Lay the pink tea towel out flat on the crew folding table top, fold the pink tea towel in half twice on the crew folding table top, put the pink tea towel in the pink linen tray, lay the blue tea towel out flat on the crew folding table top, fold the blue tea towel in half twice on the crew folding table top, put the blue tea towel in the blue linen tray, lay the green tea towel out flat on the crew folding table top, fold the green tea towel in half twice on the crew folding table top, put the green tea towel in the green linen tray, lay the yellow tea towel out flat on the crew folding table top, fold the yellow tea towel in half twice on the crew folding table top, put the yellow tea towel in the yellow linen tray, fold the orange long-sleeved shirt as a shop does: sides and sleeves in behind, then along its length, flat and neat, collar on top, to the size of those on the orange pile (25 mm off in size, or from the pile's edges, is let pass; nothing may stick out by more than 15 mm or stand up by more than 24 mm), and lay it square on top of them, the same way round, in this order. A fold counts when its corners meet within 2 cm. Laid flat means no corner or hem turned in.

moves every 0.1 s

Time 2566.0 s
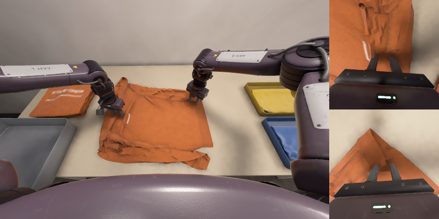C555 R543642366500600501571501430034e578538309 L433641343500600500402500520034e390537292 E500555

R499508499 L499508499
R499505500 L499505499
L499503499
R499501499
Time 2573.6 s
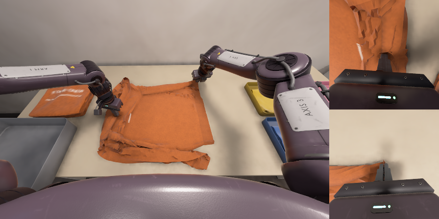C555 R555639411499590544598493516002e571548312 L431640343500600500402500520000e388537291 E500555

R499506500 L499483498
R500507500 L500481496500499500500
R500507499500500499514 L501480493500498500514
R500504498501500499512 L502480487500496500510e499487496
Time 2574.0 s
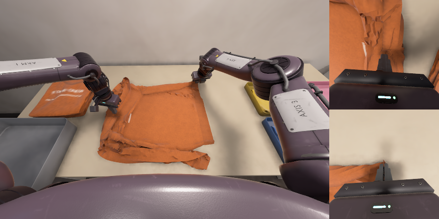C555 R555642411500590544598492516002e569550312 L431631341500600500402500518000e387534288 E500555

R500501499501500500523 L503480480500495500519
R500499499 L504481475500494500500
R499498497500500500510 L504483473500493500518
R500493497 L505487471500494500500
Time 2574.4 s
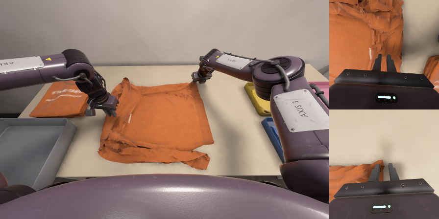C555 R556642411500590544598492516026e570550312 L434623330500600501400500509021e382532282 E500555

R501488497 L508490467500495500520
R501486496 L509492464499496500500
R502485495 L509494463499496499506e498495495
R503483493499502501500 L508496466500496499500e499494496
